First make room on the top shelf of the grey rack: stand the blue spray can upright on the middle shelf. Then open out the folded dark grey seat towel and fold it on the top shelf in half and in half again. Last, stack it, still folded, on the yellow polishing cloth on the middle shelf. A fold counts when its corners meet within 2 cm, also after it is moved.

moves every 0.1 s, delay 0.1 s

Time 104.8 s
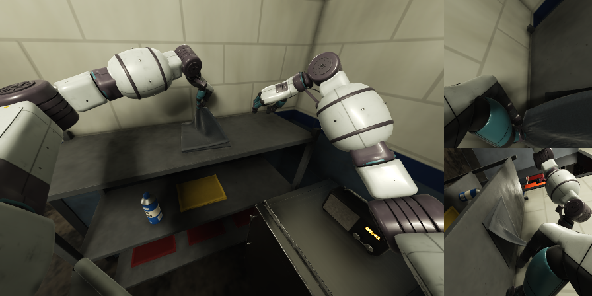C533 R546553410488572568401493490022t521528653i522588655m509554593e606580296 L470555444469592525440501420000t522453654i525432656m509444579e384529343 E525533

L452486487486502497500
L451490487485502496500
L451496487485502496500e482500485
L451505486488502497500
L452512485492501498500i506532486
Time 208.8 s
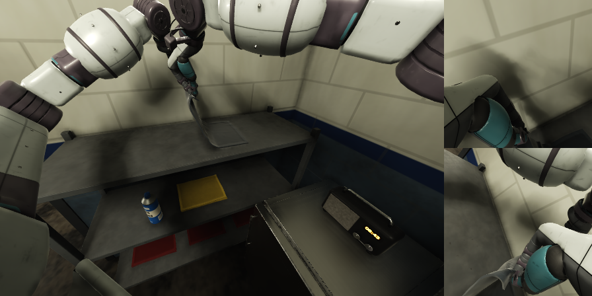C533 R475528392525591533423498564000t521553653i524574655m509556579e579496302 L460523438529595512527504404000t522457654i526437655m509444578e376530337 E525533

L499499499
R501500499
L500499499
hold
hold
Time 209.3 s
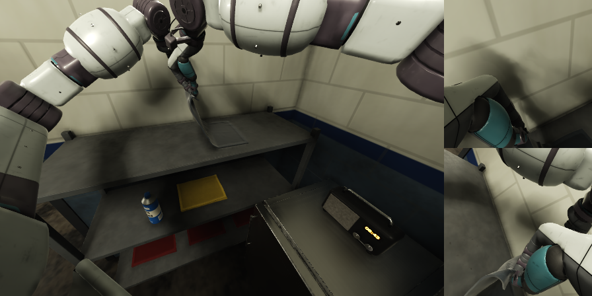C533 R475528392525591534423498564000t521553653i524574655m509556579e580496302 L460523438529595512527504404000t522457654i526437655m509444578e376530337 E525533

hold
hold
hold
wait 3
R502510501 L502511501
R504521502 L504521502
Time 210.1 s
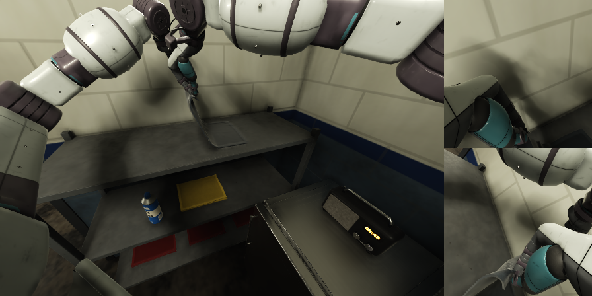C533 R475528392525591534423498564000t521553653i524574655m509556579e580496302 L460523438529595512527504404000t522457654i526437655m509444578e376530337 E525533

R508530503 L506530504
R512530505e513513502 L511530506500500500500
R519528507e517513500 L518528507e505504505
R525522508e519513498 L525523508
R528515508e520512496 L530515509
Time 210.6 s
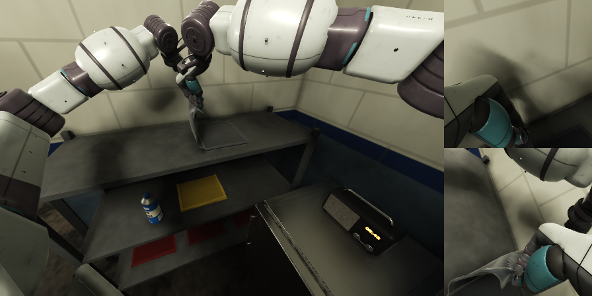C533 R481541394525591533423498564000t521553653i524574655m509556579e586503303 L465537439529595511527503404000t522457654i526437655m509444578e376534338 E525533

R531512509e521511495 L532514509
R531514510 L532516510
R530515511 L530516511
R528517510 L529517511
R526519509 L528520509
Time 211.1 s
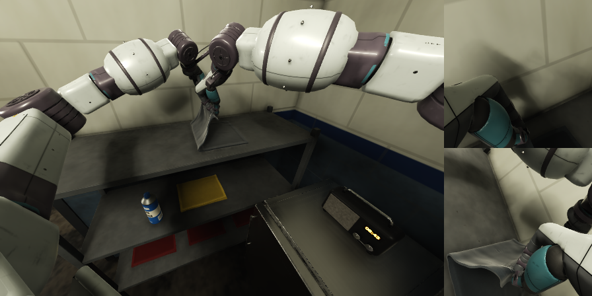C533 R496549399525591534423498564000t521553653i524574655m509556579e596509301 L481545445529595512527504404000t522457654i526437655m509444578e386535345 E525533

R525521507 L526523508
R523522507e515513495 L524524507
R522524507e515513495 L522526507
R520525507e513514496 L521526507
R517523505e511514497 L518524506
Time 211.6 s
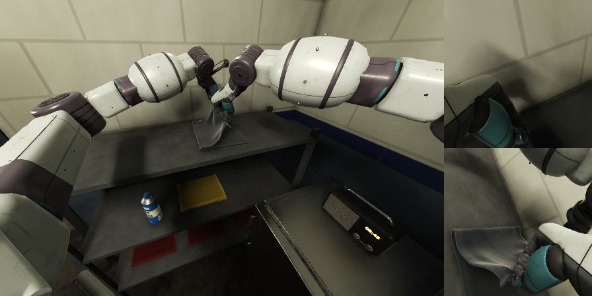C533 R509560403525591534423498563000t521553653i524574655m509556579e605517299 L494557449529595512527504404000t522457654i526437655m509444578e395538351 E525533

R513516504e508509497 L513516505
R506508502 L506508502
hold
hold
L499500500
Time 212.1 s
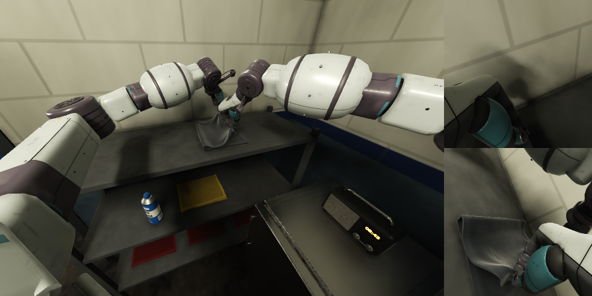C533 R515568405525591534423498564000t521553653i524574655m509556579e608522298 L500564451529595512527504404000t522457654i526437655m509444578e399541353 E525533

R501501500
hold
R502500501 L501500501
R501500501 L501501501
L501501501
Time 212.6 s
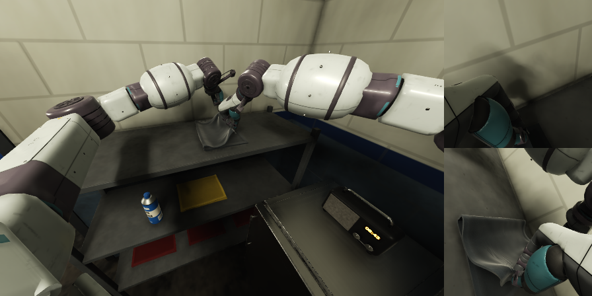C533 R515568405525591534423498564000t521553653i524574655m509556579e608522298 L500565451529595512527504404000t522457654i526437655m509444578e399541353 E525533

R500501500
hold
hold
hold
R506507501 L505507501
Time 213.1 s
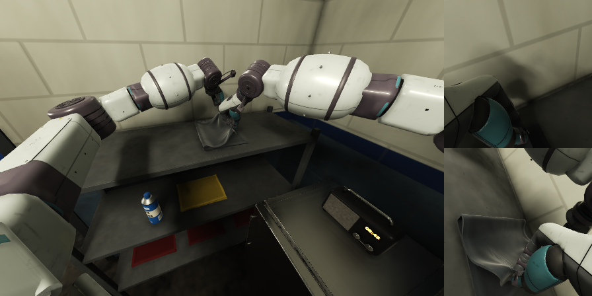C533 R515568405525591534423498564000t521553653i524574655m509556579e608522298 L501565452529595512527504404000t522457654i526437655m509444578e400541353 E525533

R511514503 L511516503
R515521505 L516522505e511505505
R516520506 L517521507e511504505
R514517505 L515518506
R511515503 L510517503
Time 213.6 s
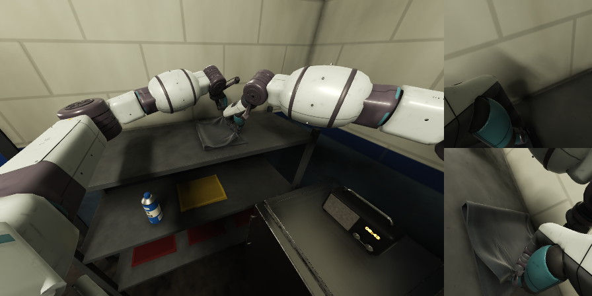C533 R521576407525591533423498564000t521553653i524574655m509556579e611526297 L507572454529595512527504404000t522457654i526437655m509444578e404543355 E525533

R505507501 L505508501
R501502500 L502502500
hold
L500501500
hold
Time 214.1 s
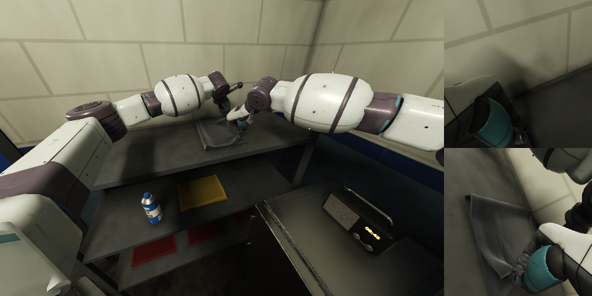C533 R524579408525591534423498564000t521553653i524574655m509556579e613529296 L510577455529595512527504404000t522457654i526437655m509444578e407545356 E525533

hold
L499499500
R498499499
hold
hold
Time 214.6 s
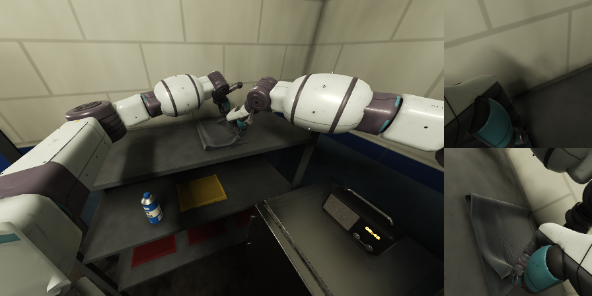C533 R523580408525591534423498564000t521553653i524574655m509556579e613529296 L509577454529595512527504404000t522457654i526437655m509444578e407545356 E525533

hold
R498497501 L499496499
R495494501 L498493496
R492498501 L497498494
R491507502 L498507493
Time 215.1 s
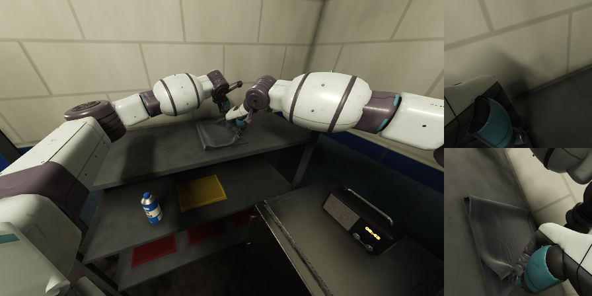C533 R522578408525591533423498564000t521553653i524574655m509556579e612529297 L509575454529595512527504404000t522457654i526437655m509444578e406544355 E525533

R492513503e495504505 L499513494
R495512504e497503503 L501513497
R503508501e502503499 L502510502
R509504498e507503495 L503505506
R513503496e509502494 L504503507
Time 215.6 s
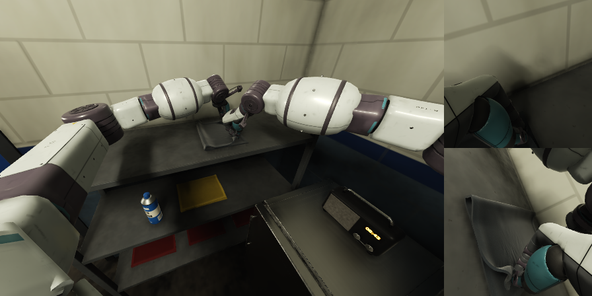C533 R520583409525591533423498564000t521553653i524574655m509556579e610530298 L509580451529595512527504404000t522457654i526437655m509444578e404546354 E525533

R512504496e509502494 L504504507
hold
R503502501500500500500
hold
hold
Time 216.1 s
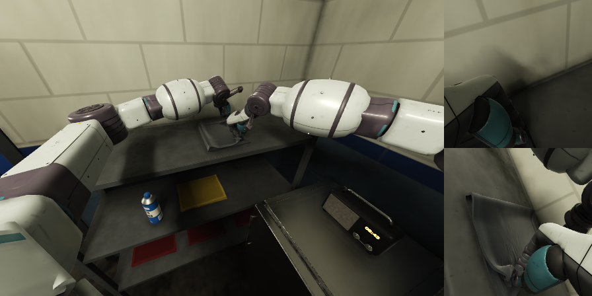C533 R524584408525591534423497563000t521553653i524574655m509556579e613531296 L510581455529595512527504404000t522457654i526437655m509444578e407547356 E525533

R500500501t503526488i505471488 L500498501i505529486
R500497501t502514493i503481492m500500502 L500496502t501478492i502517493m500501503
R500497500t500491499i499501498m500499509 L500495502t500501497i499493499m500502509
R500498500t500479500i496515499m500500510 Lt499516499i497477501m500501509
Rt500472501i497518500m500499509 Lt500519500i497474500m500500508
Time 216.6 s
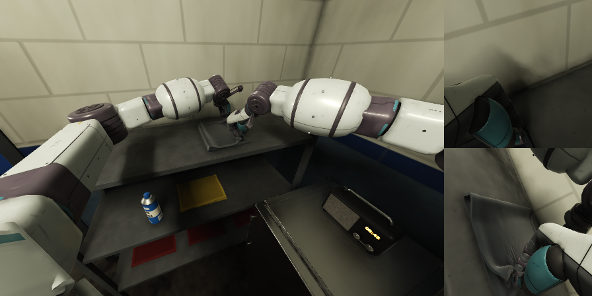C533 R524583408525591534423498564000t521552652i524573655m509555582e613531296 L510580455529595512527504404000t522457654i525435655m509446582e407547356 E525533

R500498500t500477501i498516501m499500506 Lt499518500i497479499m500500507
Rt499490500i499506500 L500499499t500507500i499492499m500501504
Rt500498500i500501500 L500500500t500501500m500500503
Ri500499500m500500501
R500499500 L500499500
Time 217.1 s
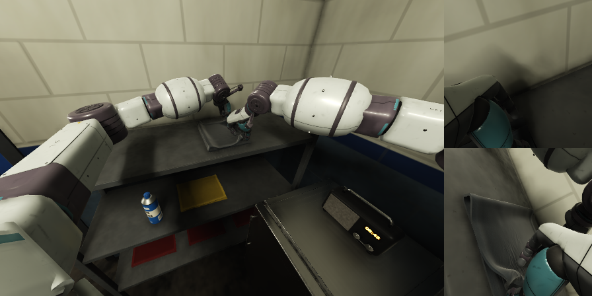C533 R524582408525591534423498563027t521525653i522591655m508555592e613530296 L510579455529595512527504404027t521476653i522409654m509446592e407546356 E525533

R500496500t500501500 L500496500t500499500
R500493500 L500493499
R503488499 L498489498
R506484497 L495484496e495491498
R511480496 L491480493e490489496
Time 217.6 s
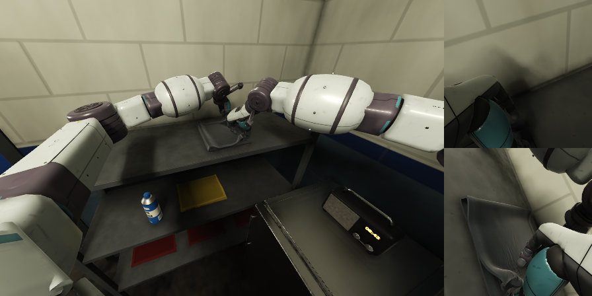C533 R524579408525591534423498563026t521526653i522591655m508554593e613529296 L510577454529595512527504404026t521474653i522409654m509446593e407545356 E525533

R515480495 L488479489
R515483495 L488484490
R512489496 L490489493
R506496498 L495495496
hold
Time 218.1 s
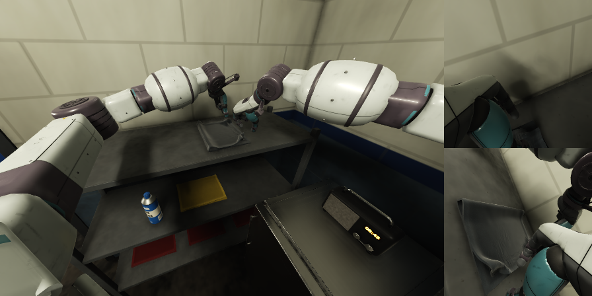C533 R531570406525591534423497563026t521526653i522591655m508554593e618525292 L504568450529595512527504404026t521474653i522409654m509446593e401542354 E525533

R500500501
hold
hold
hold
hold
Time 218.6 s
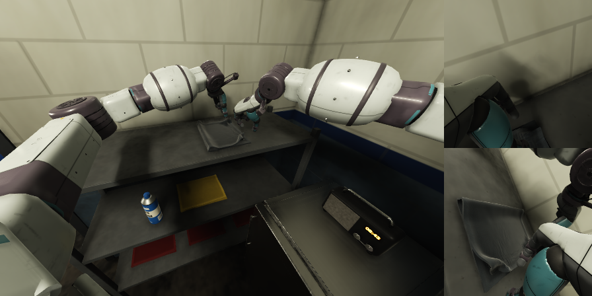C533 R531570405525591534423498564026t521526653i522591655m508554593e618525291 L504567449529595512527504404026t521474653i522409654m509446593e401541353 E525533

R500500500 L500500500
hold
hold
hold
Re501511501
